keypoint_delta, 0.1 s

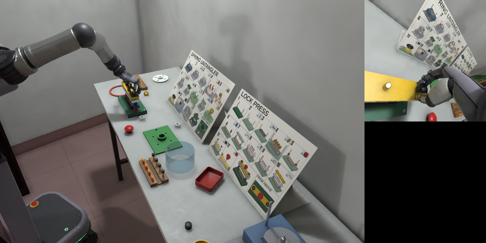R -250 763 1373, 2 100 -1, 98 -2 -19, 19, tips 9 22 104, 21 51 105, 5 56 105, -8 35 47. Base. Camera 887, -1 57 82, 100 2 0

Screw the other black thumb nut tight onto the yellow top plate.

R500499498516500496486500497t509531487i497488495m499484493r500499500 B500500500
